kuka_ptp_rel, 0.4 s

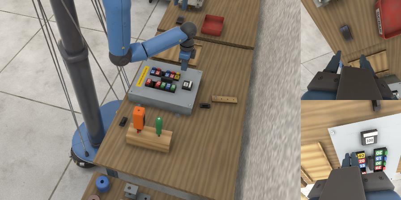R joints 0 -11 114 -1 -103 40, 369 -217 118, 1 -1 -100, -64 -77 0, 8. L joints 0 20 86 0 -106 17, 554 217 166, 0 0 -100, 29 -96 0, 60. Torso joints 845. Base. Camera -172 -1092 1102, 24 58 -78, 93 -38 0

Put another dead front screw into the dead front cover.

R: PTP_REL {A1 -18.31, A2 -7.01, A3 4.65, A4 -0.06, A5 2.28, A6 18.31}
R: GRIP(0.0)
